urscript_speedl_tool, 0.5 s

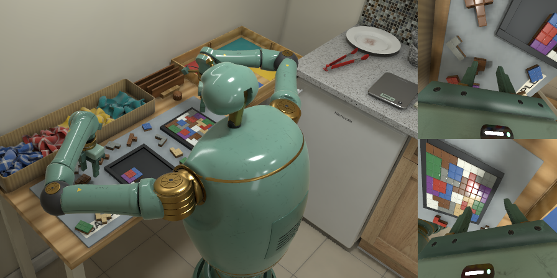R 76 1123 1468, 0 100 0, 9 0 100, 72. L -307 1155 1092, 1 100 0, 87 -1 -50, 42. Base. Camera 1215, 6 67 74, 100 -9 0

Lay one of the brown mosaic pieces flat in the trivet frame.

speedl(in_tool([0.000, 0.000, 0.000, 0.00, 0.00, 0.00]), a=5) # right
rq_move(88) # right
speedl(in_tool([-0.029, -0.031, 0.020, 0.01, -0.01, -0.06]), a=5) # left
rq_move(164) # left
set_base([0.000, 0.000, 0.000])
